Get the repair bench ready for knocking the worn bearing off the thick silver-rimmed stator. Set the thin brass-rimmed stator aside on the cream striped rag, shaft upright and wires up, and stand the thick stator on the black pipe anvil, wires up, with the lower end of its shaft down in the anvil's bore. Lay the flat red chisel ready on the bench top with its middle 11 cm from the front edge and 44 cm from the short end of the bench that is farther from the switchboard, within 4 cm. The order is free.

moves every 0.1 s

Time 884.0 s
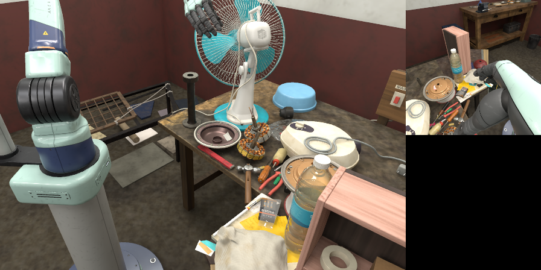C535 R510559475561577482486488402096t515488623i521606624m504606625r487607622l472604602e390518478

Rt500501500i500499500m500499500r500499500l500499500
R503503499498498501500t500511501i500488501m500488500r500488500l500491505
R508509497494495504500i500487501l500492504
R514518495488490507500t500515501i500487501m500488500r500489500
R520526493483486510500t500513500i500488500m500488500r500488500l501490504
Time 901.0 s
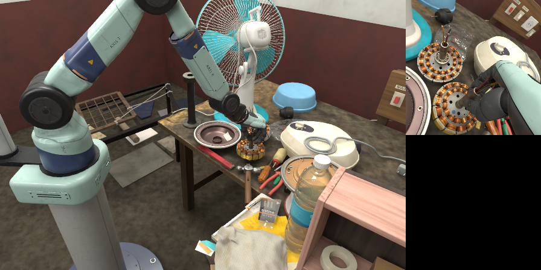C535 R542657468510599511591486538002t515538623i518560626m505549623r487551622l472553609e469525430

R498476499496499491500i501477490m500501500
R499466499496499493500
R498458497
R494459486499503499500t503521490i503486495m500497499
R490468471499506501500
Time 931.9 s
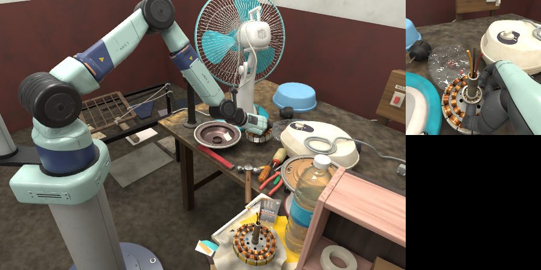C535 R555668497523584550597487478015t517526606i518567607m506545563r490543556l478542551e462550475

R507490500501500512500t501510497i502489496
R505483500501500509500t502511496i502488495
R504474501t502513494i502486494
R503462500t504514493i503484492
R499454500500499500500t504515492i503484491
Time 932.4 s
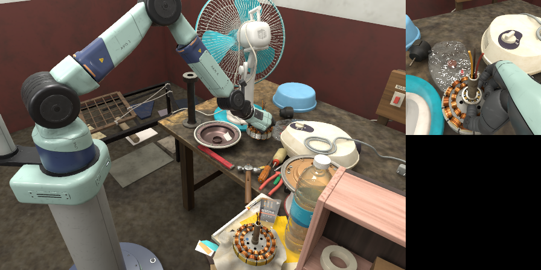C535 R556662497512586550597499477015t515526607i517567608m506545562r490543556l478542551e466541463

R492444498500498500500t505518492i504482491
R482440498500496500500
R471440496500494500500
R463445496500493500500
R459448495500492501500e469456466
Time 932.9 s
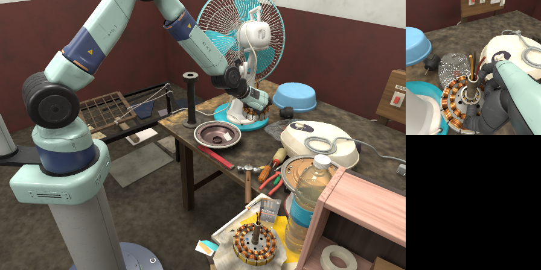C535 R548639496510586551599499483015t515526607i521566609m506545562r490543556l478542551e457522451

R458449496501491500500e468459463
R458449496501491500500e469462458
R458450496501491500500e469465452
R457450497500491500500t506518491i500482489e469468448
R456451498500491500500e469472447
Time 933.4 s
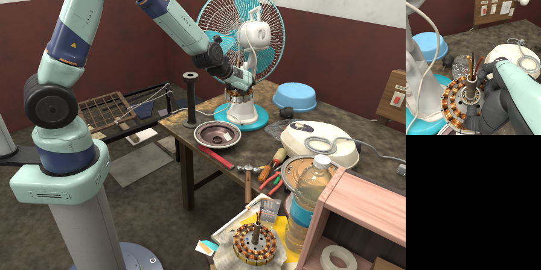C535 R531621495504585552600499494015t515526608i521566609m506545562r490543556l478542551e442505435

R455454500500491500500e469477448
R452459504500491500500e469482453
R449465508500490500500
R445472514501490501500
R444479519501490501500
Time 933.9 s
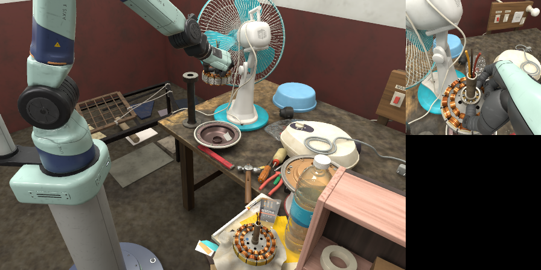C535 R511604496498586552600498507015t516526608i518566609m506545562r490543556l478542551e428497416

R446486523500491501500
R451492522500492500500
R463496517500494500500
R479498510
hold
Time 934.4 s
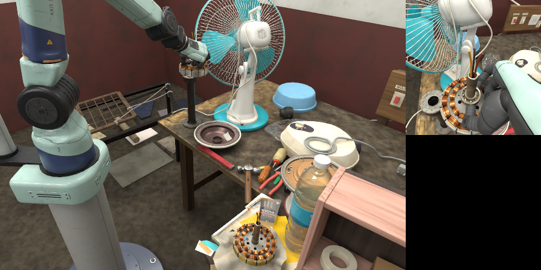C535 R489600504491586551598498519015t517526608i518566609m506545562r490543556l478542551e417494415

Rt505518491
R500498501
hold
hold
hold
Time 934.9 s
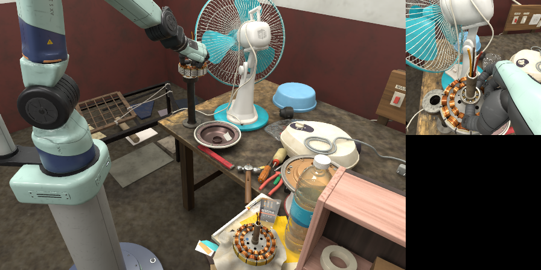C535 R489600505491586551598499519015t517526608i518566609m506545562r490543556l478542551e417494415

R500499502
hold
hold
hold
hold
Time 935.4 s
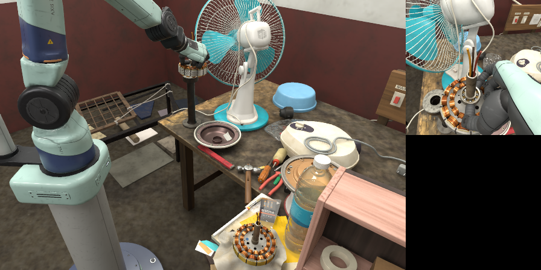C535 R489600505491585551598499519015t517526608i518566609m506545562r490543556l478542551e418495416

hold
R499498503
R499498506
R498499511
R498499515
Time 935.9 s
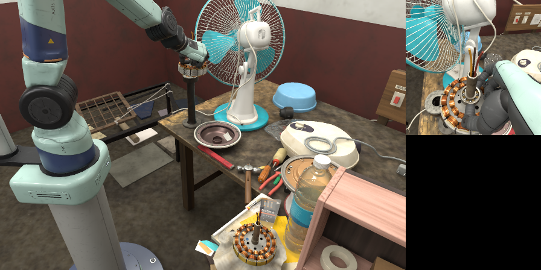C535 R489600507491585551598499519015t517526608i518566609m506545562r490543556l478542551e417495418

R496498519
R495498523
R495499527
R495500530
R495499530
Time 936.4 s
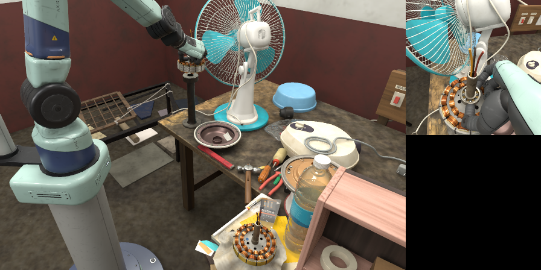C535 R487601519491586551598499519015t518526608i518566609m506545562r490543556l478542551e417495427

R496499528
R497502524
R498506519
R498510512
R498509506
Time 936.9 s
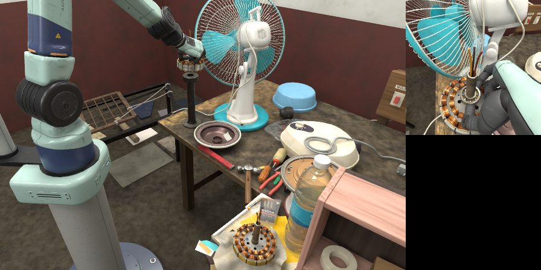C535 R486605528491586551598499520015t518526608i518566609m506545562r490543556l478542551e415497439

R498507501
R499503499
R499500499
hold
hold
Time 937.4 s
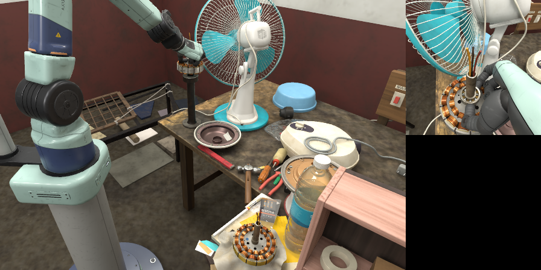C535 R485607528491586551598499519015t518526608i518566609m506545562r490543556l478542551e414498442

hold
hold
hold
hold
R500496498
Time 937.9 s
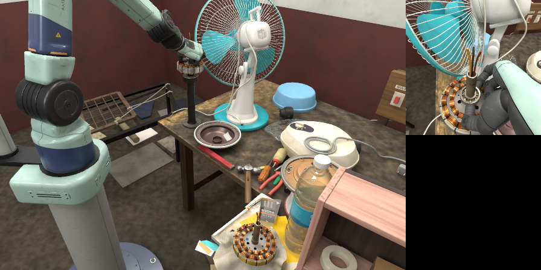C535 R485607528491586551598499519015t518526608i518566609m506545562r490543556l478542551e414498442

hold
R499496498
hold
hold
hold
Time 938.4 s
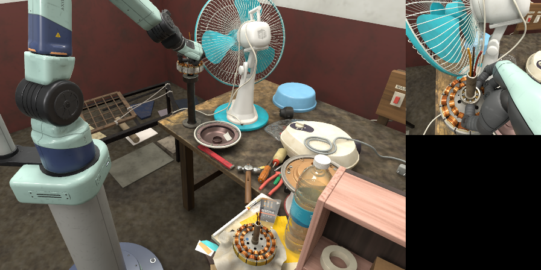C535 R485607528491586551598499519015t518526608i518566609m506545562r490543556l478542551e414498442

hold
R500497499
R500499498
R500501497
R499504498
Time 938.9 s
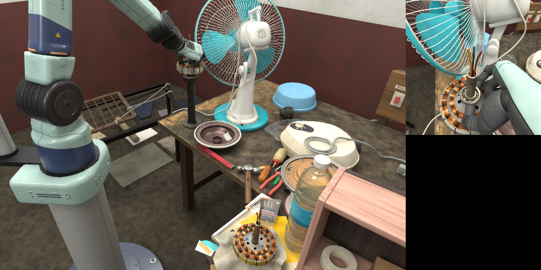C535 R485607527491586551598499519015t518526608i518566609m506545562r490543556l478542551e414498442

R499504498
R499504499
R499504499
R499504499
R499504499
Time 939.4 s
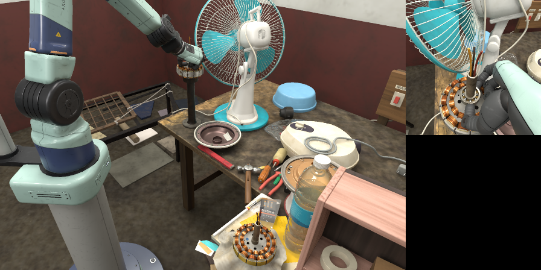C535 R485610527491585551598499519015t518526608i518566609m506545562r490543556l478542551e413499446

R500504499
R500504499
R501504500
R500505499
R500506499t504518492i502484492
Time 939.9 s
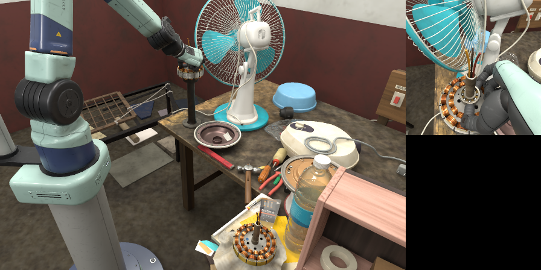C535 R485612527491585552598498519015t519525607i518565607m506545562r490543556l478542551e413500449

R499507499
R500496499
hold
hold
hold
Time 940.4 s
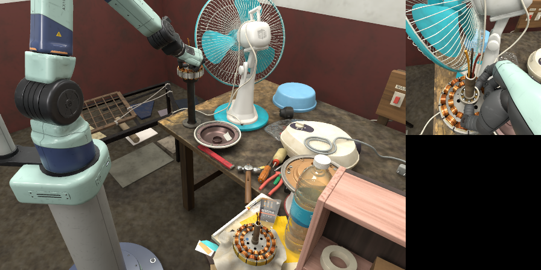C535 R485612527491586551598498519014t519525608i518564607m506545562r490543556l478542551e413500448

hold
hold
R500496499
hold
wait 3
R499501500t502511495i502491496
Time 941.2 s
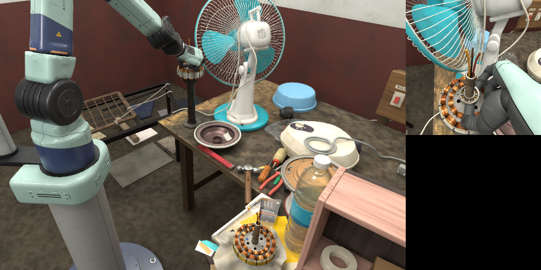C535 R486612527491586551598498519014t519525608i517564608m506545562r490543556l478542551e413500448

Rt500501500i500499500
Rt500498500i500502500
Rt500496500i500503500
Rt500492500i499509499m500499502r500499502l500499501
Rt497491499i498513499m500499507r500498504l500498503
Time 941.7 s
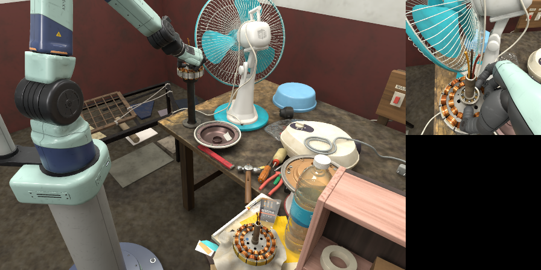C535 R485612527491585551598498519024t518519609i517572608m506545563r490542557l478541552e413500448

Rt498494498i499509499m500499508l501498506
Rm500499507r500499506l500499504
R500501500t498500499i500499500m500500505l500500502
Rm500500504r500499504l500500502
Rr500500502
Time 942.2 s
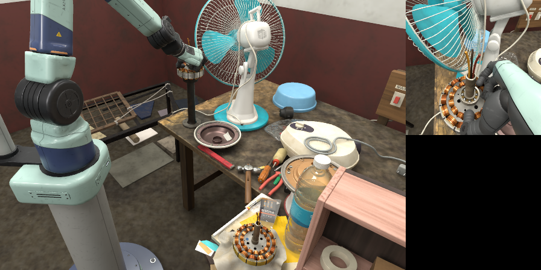C535 R485612527491585551598499519030t516516607i516577607m506544574r490540564l478540558e413500448

Rt499500499r500500502
Rr500500502l501500501
Rt499500499
Rl500500501
Rl500499501
R501497497
R501489492
R503479484
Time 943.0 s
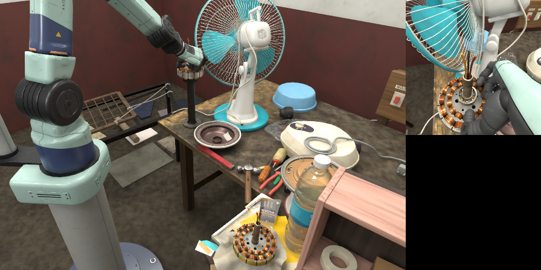C535 R486610526491585551598499519029t515517607i516577607m506544574r490540566l479539559e413499446

R505471477501500498500t501500500
R507467471501500497500
R507474468500500495500
R509484465500501493500
R508494466501501491500e477497495
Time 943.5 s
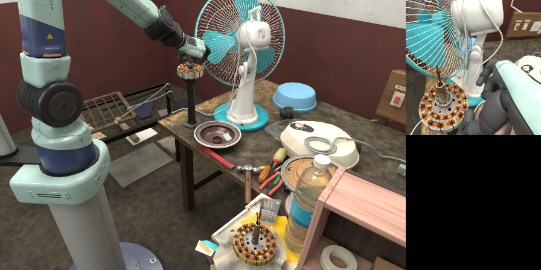C535 R489600513497586552598492519029t516517607i516577607m506544574r490540566l479539559e411495430

R509497465502501490500
R514501456501501487500
R519506444501501483500
R522516435498500480500
R524525434495499480500
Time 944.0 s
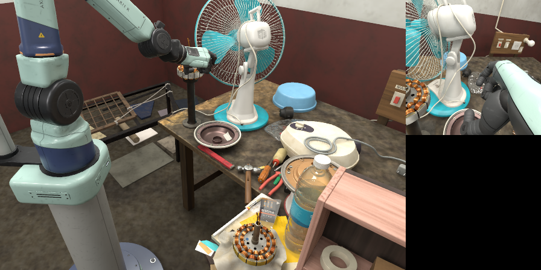C535 R497602491517584552594470518029t516517607i516577607m506544574r490540566l479539559e406494430

R525536440488496484500
R525546447483494488500
R525556456477492493500e545526556
R524563464473491496500
R525566471471491498500
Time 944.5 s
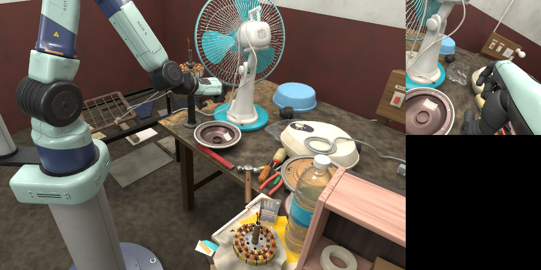C535 R508624469525593528586465538029t516517607i516577607m506544574r490540566l479539559e422502449

R525567474470491499500e544546557
R523567477470491500500e539552556
R520567478469490500500e532557556
R515564482471491500500e524559553
R511558487474492499500e514558549
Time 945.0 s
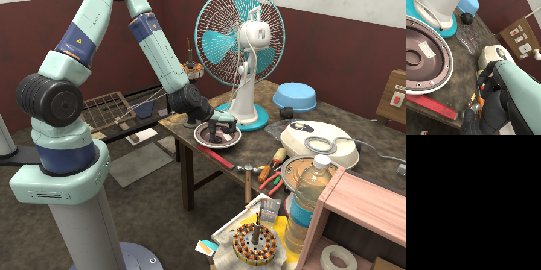C535 R517654457524597489579488561029t516517607i516577607m506544574r490540566l479539559e439525473

R506549494479494499500e505552542
R502539499484495499500e499544535
R500527501489496500500
hold
hold
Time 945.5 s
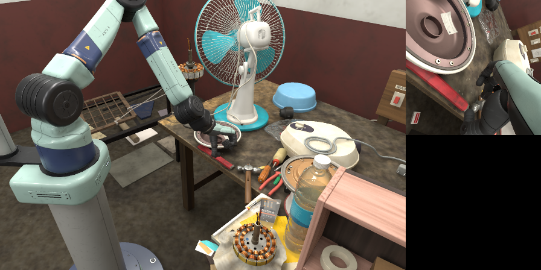C535 R518667455525593472574500567029t516517607i516577607m506544574r490540566l479539559e440541486

hold
R500502500t500501500i500499500
R501511500500501499500t501505500i501495500
R502521500
R502528500t500502500i500499500
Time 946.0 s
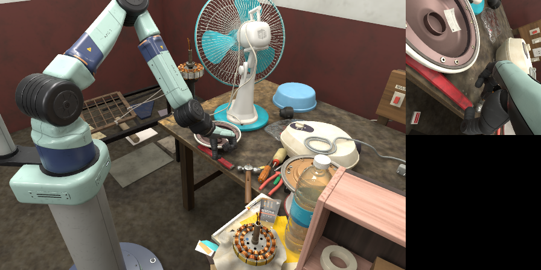C535 R518670455526592472575500566023t517520607i517573608m506544574r490540566l479539559e441545488

R501527500t500505498i500495498m500500498r500500498l500500499e507531512
R500519499t500499500i500498500m501500500r499500500l501500500
Rt500503499i501494499m500500498r500500498l500501499
R500503500t500499501i500501501m500500501r500500501l500500501
hold
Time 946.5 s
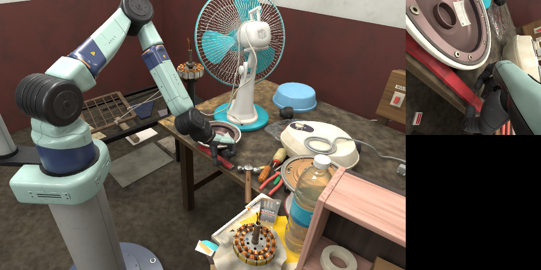C535 R518677455526592472575499566019t517523606i517569607m506544573r490540565l478539559e442553491

hold
hold
R499502499
R498504499
R498506499
R499506499
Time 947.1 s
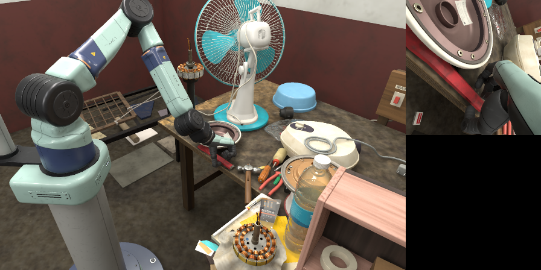C535 R518679455526592472575499566020t517522607i517571607m506544574r490540566l478539560e442555492

R500506499
R500506499
R500506500
R500505500
R500500500
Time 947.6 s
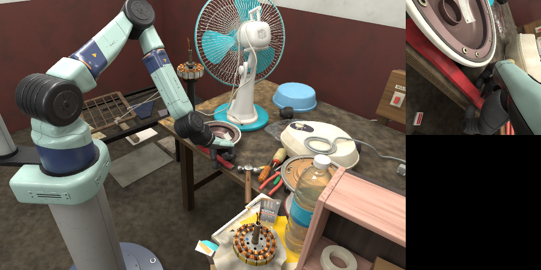C535 R518680455526592472575499566020t517522607i517570606m506544574r490540566l478539560e443557492

R499499500
Ri499502502
hold
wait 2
Rt501505500i501496501
hold
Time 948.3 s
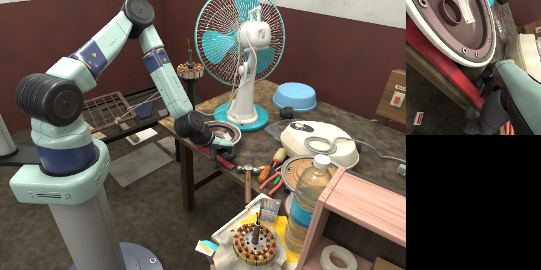C535 R518680455526592472575499566020t517523607i517571608m506544574r490540566l478539560e443556492

Ri501495500
R499501500499500501500t500502500i500495500
Ri500495500
Rt500502500i500495500
Rt500503500i500495500
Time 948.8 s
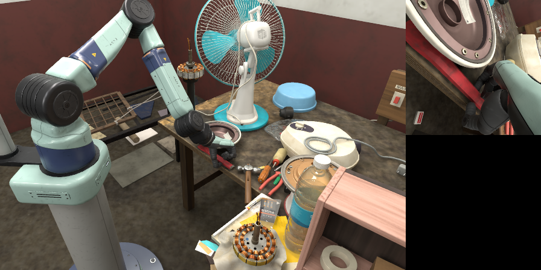C535 R518680455525592471575500566011t517528607i517564608m506544574r490540566l478539560e443556492

Rt500503500i500500499
Rt500504500i500501500
Rt501503498i501495498r500500499l501500499
Rt501508495i502488495m500500497r500500497l501500497
Rt502513493i503483492
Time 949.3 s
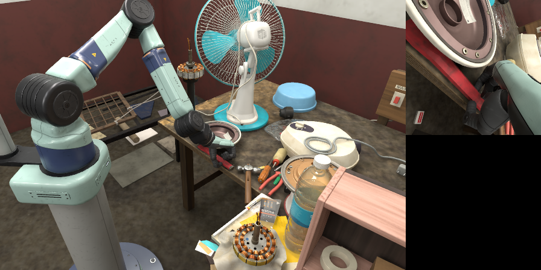C535 R518680455525592471575500566007t518531606i518562607m506544572r490540564l479539558e443556492

Rt501511495i502488494m500500497r500500497l501500497
Rt500506498i501493497m500500497r500500497l501500497
Rt500505498i501494498m500500497r500500497
Rm500500497r500500497l500500498
Ri501493497m500500497r500500497l500500498
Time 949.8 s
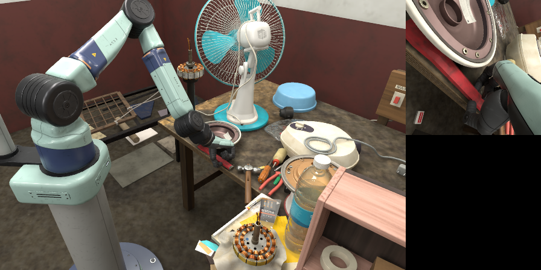C535 R517680455525592471575500566007t518531606i518562607m506544568r491540560l479539554e443556492

Rt501507496i502491496m500500497l500501498
R503499501500498499500t501508496i502491495m500500497r500501498l500501498
R507497503499494498500t500504497i501494497m500500497
R512495506499489498500m500501498r499501498l500501499
R517494508498484497500t500504498m500501498r499501499
